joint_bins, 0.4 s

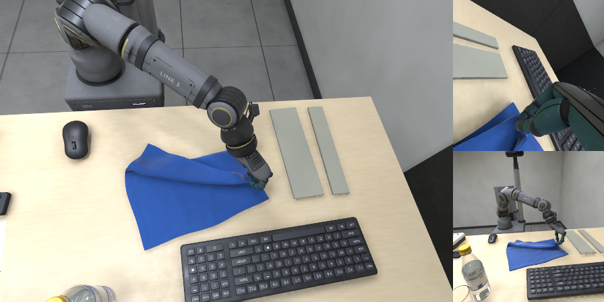R joints -22 45 35 68 -44 41 32, 499 413 914, 0 0 -100, 82 57 0, 0, tips 13 30 106, 15 44 106, 3 42 105. Torso joints 470. Camera 722 272 1537, -43 12 -89, 12 99 7

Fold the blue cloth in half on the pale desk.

132 146 136 121 130 118 100 0 128 128 128 128 128 128 128 128 128 128
